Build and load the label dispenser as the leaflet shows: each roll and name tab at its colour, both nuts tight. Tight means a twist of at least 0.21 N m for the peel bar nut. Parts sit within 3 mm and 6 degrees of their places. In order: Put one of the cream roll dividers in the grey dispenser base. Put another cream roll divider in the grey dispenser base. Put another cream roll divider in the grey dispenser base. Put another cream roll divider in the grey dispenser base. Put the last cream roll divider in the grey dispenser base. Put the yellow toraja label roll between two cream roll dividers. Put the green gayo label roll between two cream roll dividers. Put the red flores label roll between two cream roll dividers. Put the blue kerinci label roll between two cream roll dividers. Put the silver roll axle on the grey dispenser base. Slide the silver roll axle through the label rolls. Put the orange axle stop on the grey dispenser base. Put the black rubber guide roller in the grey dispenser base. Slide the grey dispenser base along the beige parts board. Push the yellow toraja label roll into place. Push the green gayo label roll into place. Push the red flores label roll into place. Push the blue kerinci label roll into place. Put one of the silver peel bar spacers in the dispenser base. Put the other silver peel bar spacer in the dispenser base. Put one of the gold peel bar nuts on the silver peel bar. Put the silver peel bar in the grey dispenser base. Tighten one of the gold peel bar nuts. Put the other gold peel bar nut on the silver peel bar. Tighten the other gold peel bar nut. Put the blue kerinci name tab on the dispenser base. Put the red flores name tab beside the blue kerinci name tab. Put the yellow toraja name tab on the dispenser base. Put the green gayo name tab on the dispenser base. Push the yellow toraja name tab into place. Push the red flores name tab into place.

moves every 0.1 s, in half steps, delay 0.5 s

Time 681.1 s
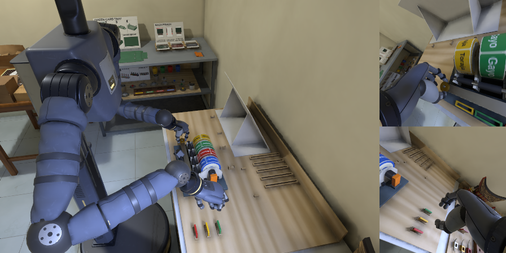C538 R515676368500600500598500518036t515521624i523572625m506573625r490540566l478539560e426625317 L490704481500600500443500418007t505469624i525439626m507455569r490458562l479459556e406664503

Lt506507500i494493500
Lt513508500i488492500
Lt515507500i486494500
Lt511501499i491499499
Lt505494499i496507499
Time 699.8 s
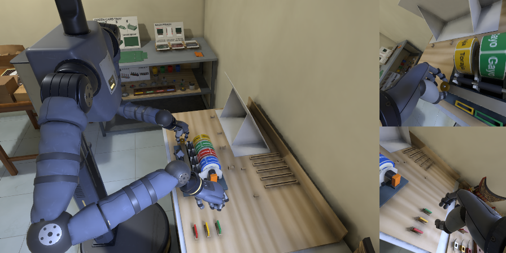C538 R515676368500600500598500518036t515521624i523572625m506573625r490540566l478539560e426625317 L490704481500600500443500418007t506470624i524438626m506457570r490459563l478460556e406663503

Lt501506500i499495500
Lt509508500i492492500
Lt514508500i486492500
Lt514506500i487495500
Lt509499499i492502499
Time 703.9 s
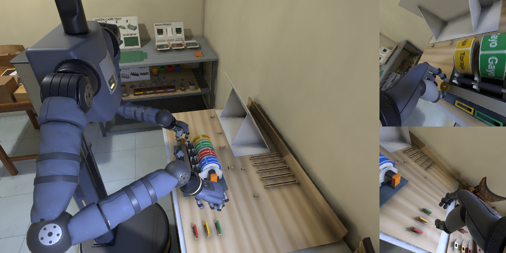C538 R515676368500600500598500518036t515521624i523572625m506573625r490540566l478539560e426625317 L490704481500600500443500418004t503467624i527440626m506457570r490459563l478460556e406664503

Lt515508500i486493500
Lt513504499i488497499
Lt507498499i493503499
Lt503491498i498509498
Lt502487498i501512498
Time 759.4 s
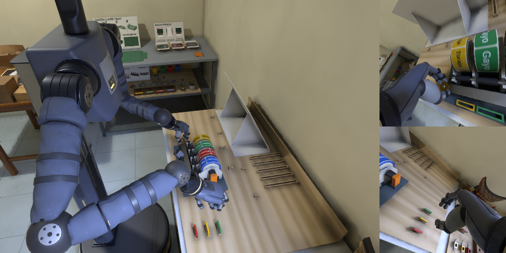C538 R515676368500600500598500518036t515521624i523572625m506573625r490540566l478539560e426625317 L490704480500600500434500425018t517471624i524438625m505438625r490457556l478458551e413663515

L502498499500508500500
L502498499500508500500
hold
Lt496472489
hold
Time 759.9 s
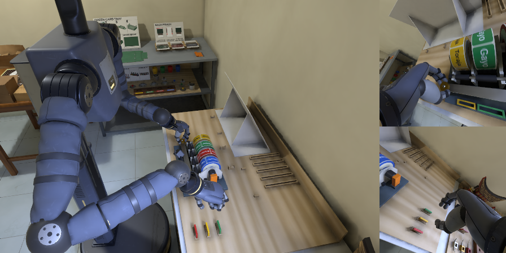C538 R515676368500600500598500518036t515521624i523572625m506573625r490540566l478539560e426625317 L490704480500600500429500430018t517471624i524438625m505438625r490457556l478458551e412662517

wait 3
Lt495472489
hold
hold
L502498499500504500500
L502498499500508500500
L502498499499510498500
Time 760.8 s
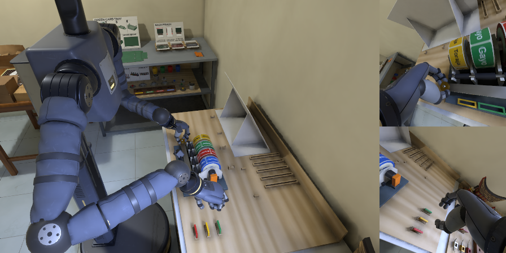C538 R515676368500600500598500518036t515521624i523572625m506573625r490540566l478539560e426625317 L490704480499600500427500432018t516471624i524438625m505439625r490457556l478458551e412662519

L503498501499508498500
L504498498500508500500
L504500498500508500500
hold
hold
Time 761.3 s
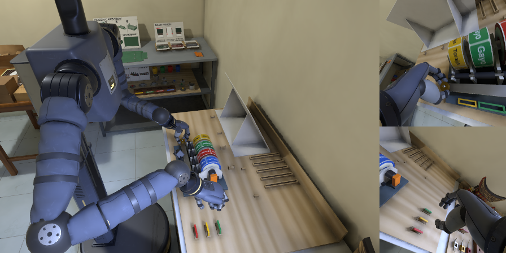C538 R515676368500600500598500518036t515521624i523572625m506573625r490540566l478539560e426625317 L490704480499600500425500434018t515471624i524438625m505438625r490457556l478458551e412662520

hold
hold
hold
L504498498500506500500
L504498498500508500500
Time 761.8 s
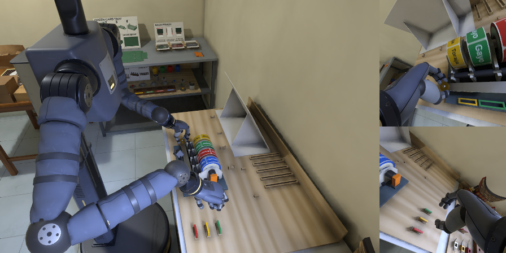C538 R515676368500600500598500518036t515521624i523572625m506573625r490540566l478539560e426625317 L490704480500600500422500438018t514471624i524438625m505439625r490457556l478458551e412661522

L503498497500510500500
L501498497500510500500
L501498497500508500500
L501498497500508500500
L501498497499510498500
L501498497499510498500
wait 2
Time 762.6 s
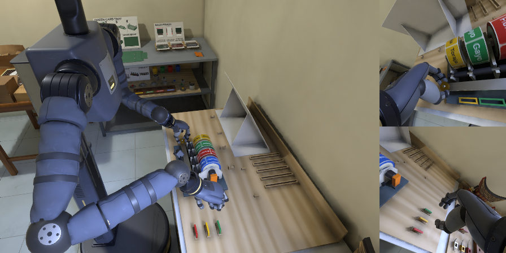C538 R515676368500600500598500518036t515521624i523572625m506573625r490540566l478539560e426625317 L490704480500600501418500442018t514471624i524438625m505438625r490457556l478458551e412661523

hold
hold
hold
hold
hold
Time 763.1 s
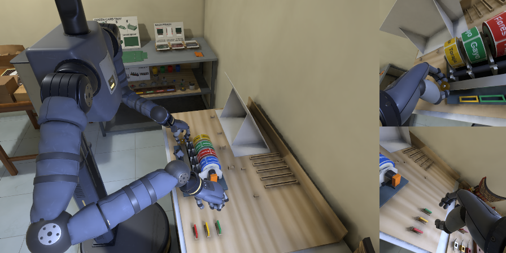C538 R515676368500600500598500518036t515521624i523572625m506573625r490540566l478539560e426625317 L489704480500600501415500447018t514471624i524437625m505439625r490457556l478458551e412660525

hold
hold
hold
Li498516494m501511495
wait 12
Lt498472489i496516494m500510496
hold
L500500500500500500500
L500500500
hold
hold
L500500500500500500500
hold
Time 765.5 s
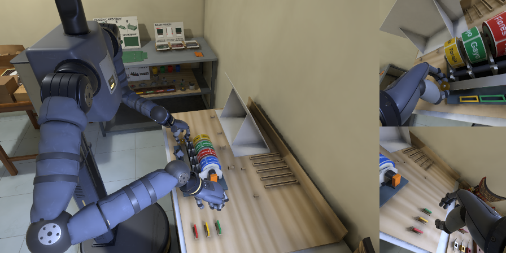C538 R515676368500600500598500518036t515521624i523572625m506573625r490540566l478539560e426625317 L489704480500600501415500447018t514471624i524438625m506438625r490457556l478458551e412660525

hold
hold
Lt499474491i497515495
Lt499488497i499507498m500505498
Lt500501500i500499500m500499500
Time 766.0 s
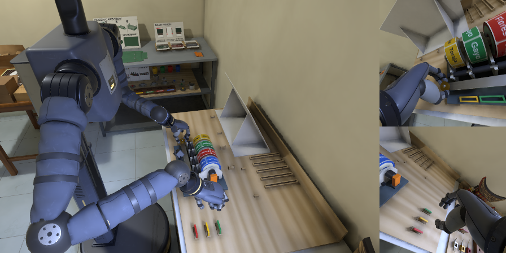C538 R515676368500600500598500517036t515521624i523572625m506573625r490540566l478539560e426625317 L489704480500600501416501446018t514471624i524438625m506438625r490457556l478458551e412660525

Lt500502500i500498500m500498500
Lt499503500i500497500m500497500
Lt499503500i500497500m500497500
Lt500508500i500492500m500491500r500501502l500501501
Lt500506500r500500504l500502505
Lt501503500i499495500r500501504l500501504
Lm500499500r500503504l500501503
Lr500502504l501502503
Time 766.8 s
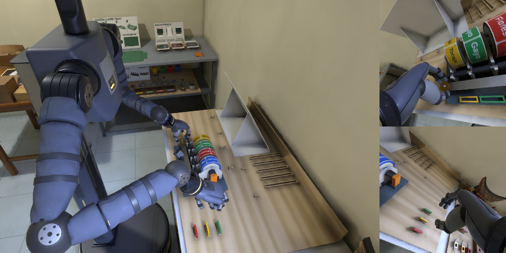C538 R515676368500600500598500518036t515521624i523572625m506573625r490540566l478539560e426625317 L490704480500600501416501446024t515474624i524435626m506435626r490457556l478458551e412660525

Lr500501505l501502503
hold
L502498499l500500502
L504496498498502501500
L504492498498504501500
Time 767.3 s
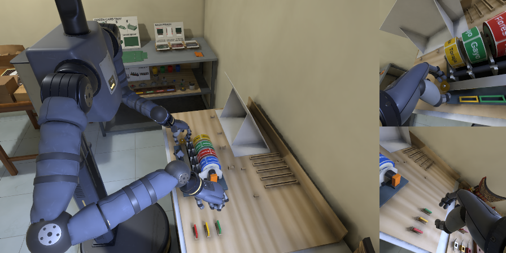C538 R515676368500600500598500518036t515521624i523572625m506573625r490540566l478539560e426625317 L489704480500600501416500446038t515480624i524427626m506427626r490459561l478460555e412660525

L502492499l500499501
L498488501
L499484503
L499488503
hold
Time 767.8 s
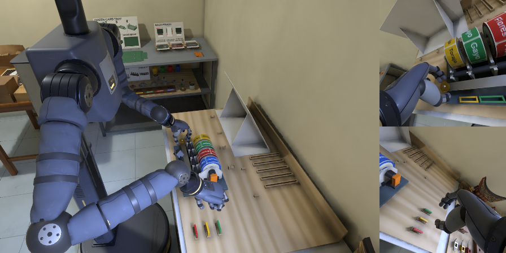C538 R515676368500600500598500518036t515521624i523572625m506573625r490540566l478539560e426625317 L490704480500600500415500447038t515480624i523427626m506427626r490460566l479462559e412660525

hold
hold
Rt500499501i500503501m500498499
Rt500491502i498513502m499487492
Rt500479501i496523501m499473473
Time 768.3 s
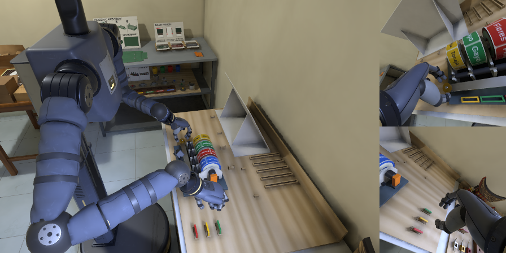C538 R515676368500600500598500518036t515521624i523572625m506573625r490540566l478539560e426625317 L490701480500600500415500448038t515480624i523427626m506427626r490460566l479461560e412660526

Rt500472499i495528498m500474462
Rt500476497i494520496m501487464
Rm501499478
Rm501500489
Ri499502500m500499495
Rm500499497
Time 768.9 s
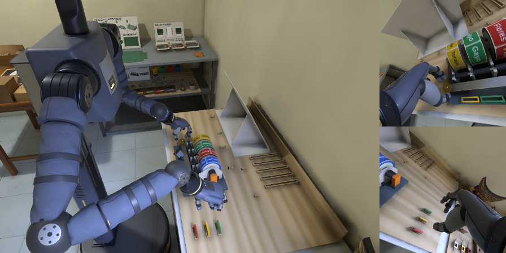C538 R515676368500600500598500518048t515507626i521590627m505551607r490540566l478539560e426625317 L490701481500600500415500448038t515480624i523427626m506427626r490460566l479461560e412660526

Rt500506502i499494502
R496506500t500516502i499482502 L499496503
R490516497t501516501i500484501 L496490506
R483530496t500511500i500489500 L491484510
R477544496t500508500i500489500 L489480515
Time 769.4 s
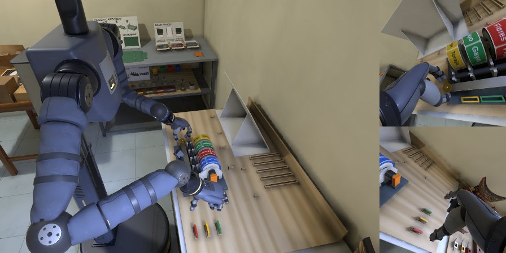C538 R515676368500600500598500518072t515488623i516606623m506544575r490540566l478539560e426625317 L490701480500600500415500448038t515480624i523427626m506427626r490460566l479461560e412660526

R472552496t500512500i500488500 L485482532500504500500
R472556496t500512500i500489500 L479490550500510500500
R472556496t500509500i500488500 L477496566500514500500e472458580
R474554495t500509500i500488500 L478500578500516500500
R481548497t500509500i500494500 L477502585500518500500
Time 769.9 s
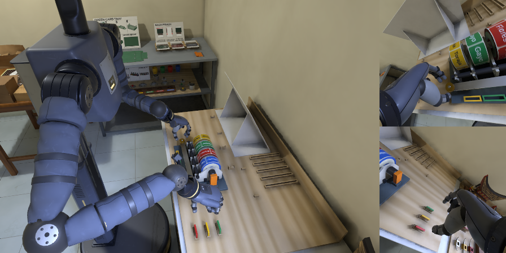C538 R513681368500600500598500518046t515505625i515588625m506544574r490540566l478539560e424625317 L489698482500600500415500448038t515480624i523427626m506427626r490460566l479461560e411659527

R487540499t500503500 L474502584500518500500
R491534499t501504499i501493499m500500499r500500499l501501499 L471502583500518500500e474406595
R494530496t500504500i500497500m500500501l501500500 L468506586500516500500
R497524499t500505499i500496499m500500499l500500499 L467506587500516500500
R497516499t500501500i500502500m500500501l500500501 L468506585500516500500
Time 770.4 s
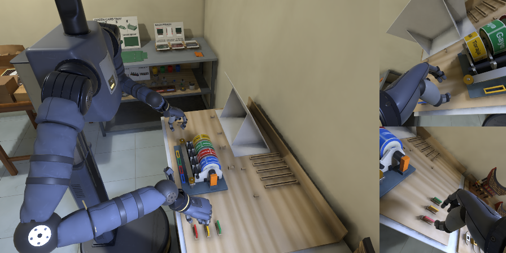C538 R506696366500600500598500518021t515520625i515568626m506544574r490540566l478539560e417628319 L483696498500600500410500457038t515480624i523427626m506427626r490460566l479461560e405651543

R498508501t500501500i500501500l500500501 L472508574500516500500
Rl500500501 L477512559500512500500
L484518545500508500500e512448523
Rl500500499 L489522537500506500500
L492518527
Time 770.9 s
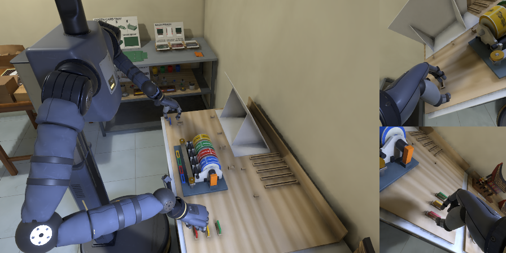C538 R504704366500600500598500518011t515527624i515564625m506544574r490540566l479539559e414632322 L475697521500600500404500472038t515480624i523427626m506427626r490460566l479461560e398625568

L492512518501502502500
Rr500500501 L496506510
L500502504
hold
hold
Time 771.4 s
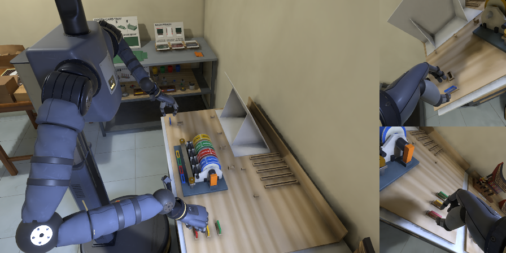C538 R504705366500600500598500518012t515528624i516565625m506544575r490540566l479539560e414632322 L470702535500600500402500481038t515480624i523427626m506427626r490460566l479461560e400606577

hold
Li500499500
Lt500506501i499492501m500507495
Lt500517501i497481501m499519482
Lt500526500i494473499m499527464
Lt500525498i494477497m500520458
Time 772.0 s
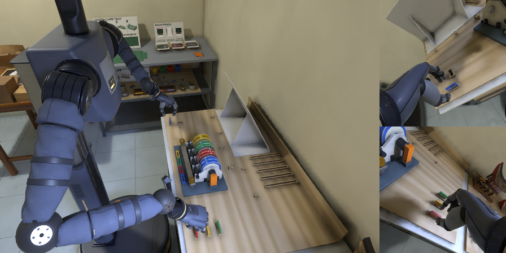C538 R504705366500600500598500518012t515527624i516565625m506544575r490540566l479539559e414632322 L469703537499600500402499482038t515480624i523427626m506427626r490460566l479461560e400605577

Lt500517497i495487496m501509473
Li497495498m501501487
Lm501500494
Lm500500496
hold
hold
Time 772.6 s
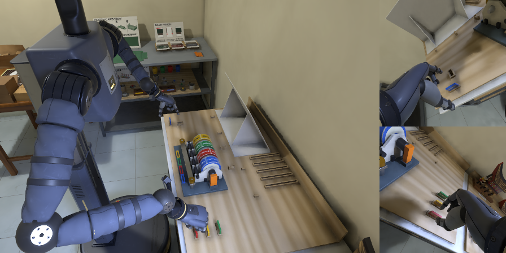C538 R504705366500600500598500518012t515527624i516565625m506544575r490540566l479539559e414632322 L469703537499600500402499482066t515507624i517398625m505456583r490460566l479461560e400605577

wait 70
Rt500501500 Lt500498501i500502501
R501502497t500504499i500497499m500500499r500500499 L500502500t500485502i500515502
R501504497t500508498i500493498m500500497r500501498l500500498 L504504498t500483502i500517502
R502506499t500503500i500498500m500500499r500501500l501500500 L504508498t500487500i500513500
R502508499t500504499i500497499m500500499r500500499l500500499 L504510498t500492499i500510499
R502510499t500496501i500504501m500500502r500500501l500500501 L501512497t500490500i500511500
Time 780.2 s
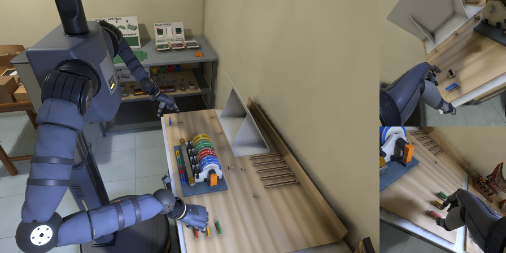C538 R504705366500600500598500518012t515528624i516565625m506544575r490540566l479539559e414632322 L469703537499600500402499482072t515512623i515394624m506456575r490460566l479461560e400605577

R500510500 L501512497t500486500i500513500
R500510500i499504501l500500501 L504512498t500488500i500512500
R500508500 L504512498t500491500i500512500
R500508500 L502512499t500491500i500510500
R502508499 L500510500t500491500i500505500
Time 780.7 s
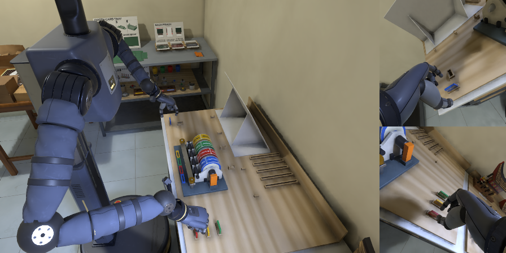C538 R504706366500600500598500518003t515533623i516561624m506543573r490540565l479539558e414633323 L470705536499600500402499482043t515493624i515415625m506456575r490460566l479461560e399607576

R502508499 L500510500t500499499i500503499
R500508500 L500510500t500500499i500501500
R500510500 L500510500t500496499i500504499
R500510500 L500510500t502484496i502514496m500500497r500500498l500500498
R500508500 L500510500t503474492i504524491r500500497
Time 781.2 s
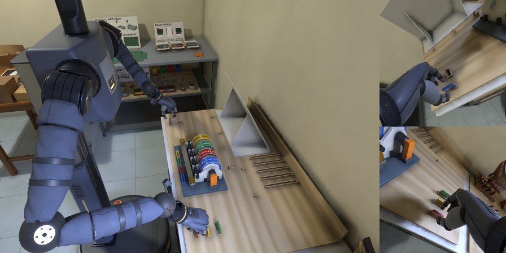C538 R504709366500600500598500518009t515529624i515565625m506544575r490540566l479539559e414634324 L471708536499600500402499482017t515477625i515433626m506456574r490460566l479461560e398611575

R498506501 L500510500t503475491i504523490m500500497l501500497
R497504499 Lt499507503i498493503m500500502r500500502l500500501
R500498500 L498500501t499512504i497486504m500500502r500500502
Lt499514504i497484504m500500502
Lt499508502i498491502m500500501r500500501
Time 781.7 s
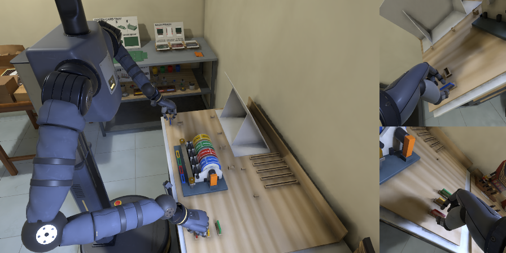C538 R504711366500600500598500518010t515529624i515565625m506544575r490540566l479539559e414635325 L471711536499600500402499482000t516465622i517443623m506456573r490460565l479461559e397614573

R500500500 Lt500501500i500499500
Lt500498500
Li500502499
R499500498 L500500500501500497500i500501500
R497502499501500493500 L500502500501500493500
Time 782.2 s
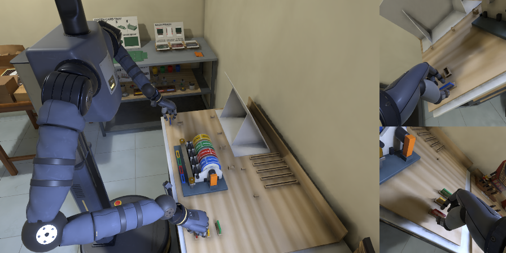C538 R504711366500600500598500518010t515529624i515565625m506544575r490540566l479539559e414636325 L471711536499600500402499482013t515473625i515434626m506456574r490460565l479461559e397614573

R497504499502500488500 L497502499502500488500t500499499
R496506500503500486500 L497502497502500484500
R497504497503500481500 L496504500503500481500
R497506497503500481500 L496504500503500481500
R499504498502500484500 L496504500502500484500
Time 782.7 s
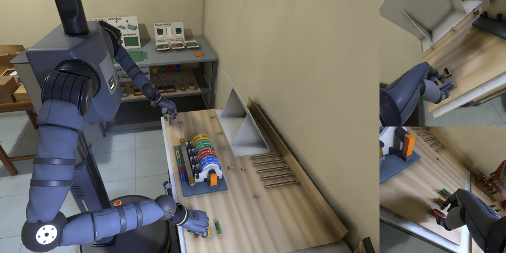C538 R504711365501600500598499518010t515529624i515565625m506544575r490540566l479539559e414635325 L471711536501600501402501482012t515472625i515435625m506456574r490460566l479461559e397614573

R499502498503500486500 L498504501503500486500
R497502499502500488500 L498502501502500488500
hold
L500500500
hold
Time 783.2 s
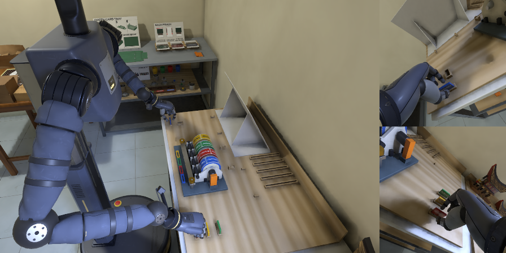C538 R504713365515599503597484517010t515529624i515565625m506544575r490540566l479539559e407638328 L471712536516599503403516482011t515471624i515435625m506456574r490460566l479461559e388619568

hold
hold
R500500500
Ri500499500 L500500500i500502500
R501500502t500505499i501497499m500500499r500500499 Lt501491498i502510497m500500499r500500499l500500499
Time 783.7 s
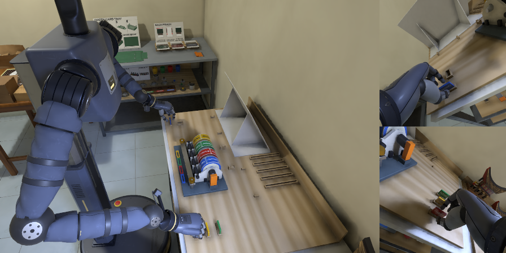C538 R504713365522598504596478517010t515529624i515565625m506544575r490540566l479539559e403639331 L471712536522598504404522482011t515471624i515435625m506456574r490460566l479461559e382622564

R500498504t500501500i500499500m500500499r500499500 L503500501t500499500i500502500m500501500r499500500l501500500
R500496504t500502500i500499500r500499500 Lt501490498i501510497m500500499r500500499l500500499
R499498503t500504499i500496499m500500499r500500499l500500499 L502500499t500503501i499496501m500500501r500500501l500500501
Rt500509498i501491498m500500497r500500497l501500497 Lt500496499i500504499m500499500r501500500
R498500501t500498501i500501501m500500501r500501500l500500501 Lt501491497i502509497m500500497r500500498l500500498
Rt500500501i500501500m500500501l500500501 Lt501489496r500500497l501500497
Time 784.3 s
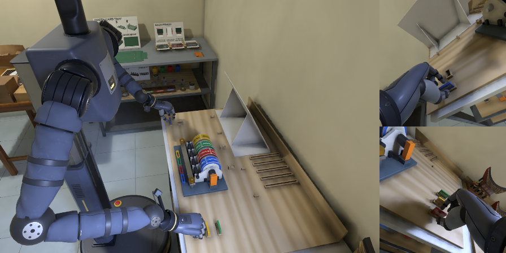C538 R504713365522598504596478517008t515530624i515564625m506544574r490540566l479539559e403639331 L471712536522598504404522482007t515469624i516438625m506456574r490460566l478461559e382622564

Rt500504499i500497499m500500499r500501499l500501499 Lt500492498i501507498m500500497
Rt500498500i500501500m500500501r500500501l500500501 Lt500495499i500504499m500500497r500500497l501499498
Rl500500501 Lt500496499i500503499m500500497r500500497l501500498
Lt500498500i500501500m500500497l500500498
Lt500500501i500499500m500500497r500500497l500500498
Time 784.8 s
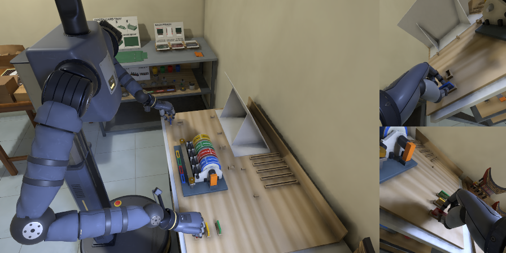C538 R504713366522598504596478517000t515536623i516558624m506543572r490540564l479539558e402640331 L471712536522598504404522482000t516463623i516444623m506456573r491460565l479461559e382622564

Lt500501501i500499501r500499498
Rt500504501i500498501 Lt500498499i500503499l500499499
R502500499 Lt501493498i501507498m500500499r499499499l500499499
Rt500505500i500496500 Lt501493497m500499498r499499499l500499499
Rt500506500i500494500 Lt500492498i501507498m500499498r500499498l500499498
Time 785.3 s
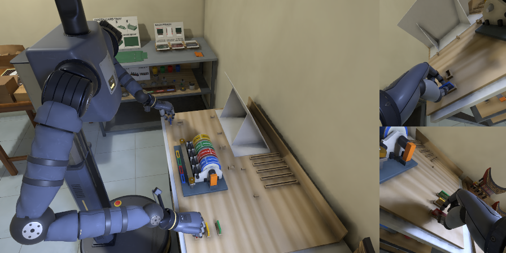C538 R504713366522598504596478517004t515533624i516561625m507543574r490540566l479539560e402640331 L471712536522598504404522482000t516463623i516445624m506456568r490460561l479460555e382622564

Rt500506500 Lm500499498r500499498
Rt500502500
Rt500505498i501495498m500500499 Lt501491497i501507497m500500499r500499499
Rt501509496i502491496m500500497r500500497l500500498 Li501508497
Rt501513495i502489495l501500497
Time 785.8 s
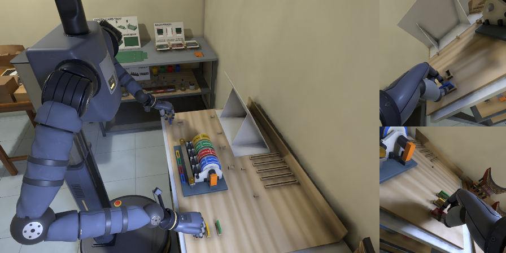C538 R504713366522598504596478517001t515536625i516559626m507543574r490540566l479539560e403640331 L471712536522598504404522482000t516463623i516445624m506456565r490459558l479459553e382622564

Rm500500497r500500497
Ri501491497m500500497r500500497l501501497
R503498501m500500497r500500497
Rm500500497r500500497l500500498
Rt501511496i502490496m500500497r500500497l500500498
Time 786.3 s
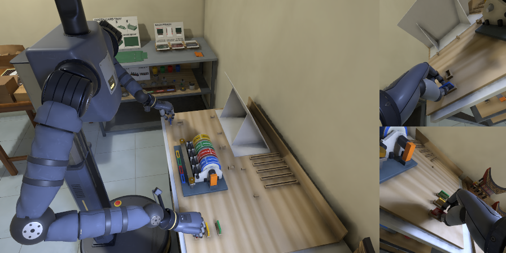C538 R504713366522598504596478517000t515538625i516556625m507544573r490540565l478539559e402640331 L471712536522598504404522482000t515462623i516445624m507455563r490458556l478458551e382622564

hold
Rm500500497r500501497l500501498
hold
Rm500500497l500501498
hold
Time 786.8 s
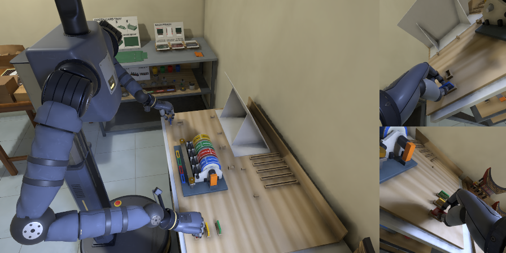C538 R504712366522598504596478517000t515539624i516556625m507544569r490540560l479540555e403640331 L471712536522598504404522482000t515462623i516445624m507455563r490458556l478458551e382622564

Ri501491497m500501498r499501499l500501499
hold
hold
R502498499 L500498500
R502496499 L502496499
R502494499 L502494499
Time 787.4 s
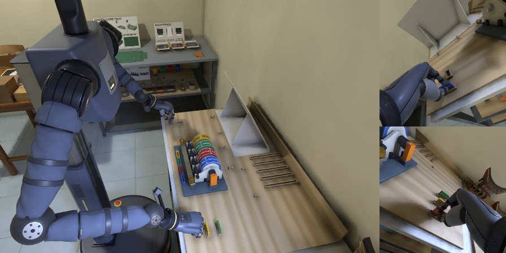C538 R504712366522598504596478517000t515539624i517555625m507544563r490541557l478541551e403640331 L471712536522598504404522482000t515462623i516445624m507455563r490458556l478458551e382622564

R500492500 L500492500
R501488502 L500488500
R501486502 L499486498
R500486500 L497486499
R499488498 L498486501
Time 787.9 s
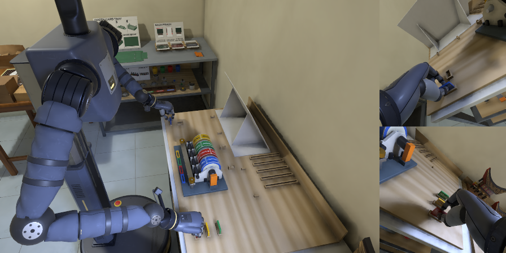C538 R504712366522598504596478517000t515539624i516556625m507545563r490542556l478542551e403639331 L471712536522598504404522482000t515462623i516445624m507455563r490458556l478458551e382622564

R499490498 L500488500e509488511
R499492498 L500492500
hold
hold
hold
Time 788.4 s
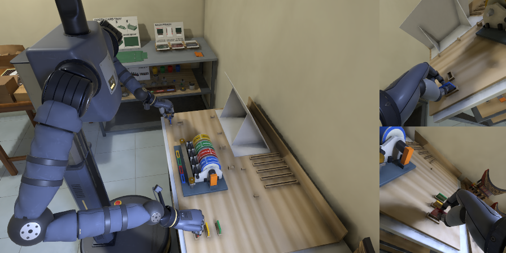C538 R505708366522598504596478517000t515539624i516556625m507545563r490542556l478542551e402638330 L471708536522598504404522482000t515462623i516445624m507455563r490458556l478458551e382619565

R500494500 L499494498
R500486500 L498486496
R501478502 L499476492
R501472502t503511496r500501499 L498470486
R502462499501500497500 L500472470
R501454497501502497500 L506478450
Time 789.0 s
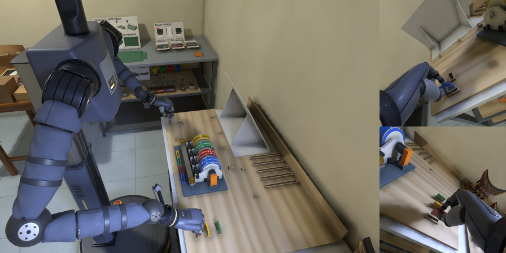C538 R504707366522598504596478517000t515539624i516556625m507545563r490542556l478542551e402637329 L471707536522598504404522482000t515462623i516445624m507455563r490458556l478458551e384617567

R499446498501502497500 L510484425500498500500
R499440498503502497500 L512490409e500570457
R499440498503504497500 L514494403500498500500
R500444500503504497500 L518496402
R498456501 L519498399e509584427
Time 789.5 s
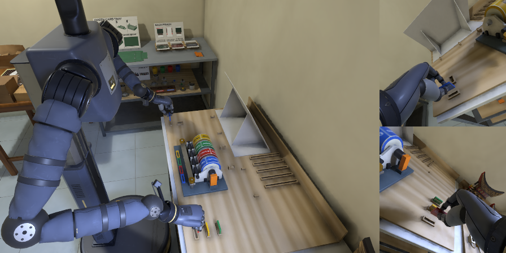C538 R505701366522597504596477517000t516539624i516556625m507545563r490543556l478542551e402635326 L471701532522598504404522482000t515462623i516445624m507455563r490458556l478458551e384615568

R499470503501502497500 L520498395500498500500
R501486502 L518498395e516576411
L517498398
L516500401
R500500500 L516498403e521550409
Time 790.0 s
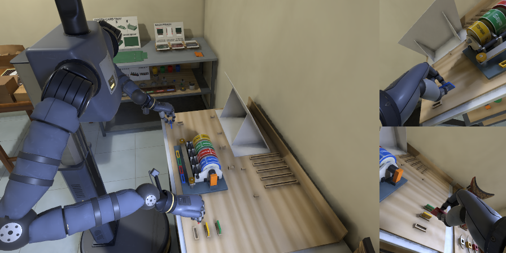C538 R505685366525597506596474514000t516539624i516556625m507545563r490543556l478542551e399629323 L474699509521598505404522481000t515462623i516445624m507455563r490458556l478458551e384633556

L517500404498498501500
L519502404e529534412
L522504405
L522504405
Rt501510496i502490496 L517502404
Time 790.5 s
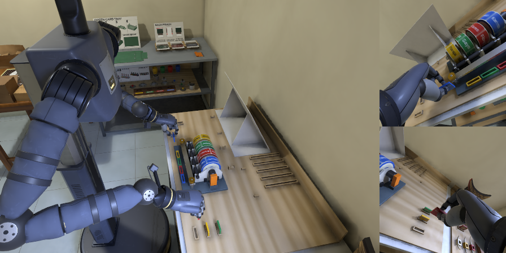C538 R505681366527596506595473513000t516539624i516556625m507545563r490543556l478542551e399628322 L479698481521598505405522480000t515462623i516445624m507455563r490458556l478458551e388652532

L514500403e531510418
L513502404
L514504412e553506446
L512508435e564508476
L510512461e555506492
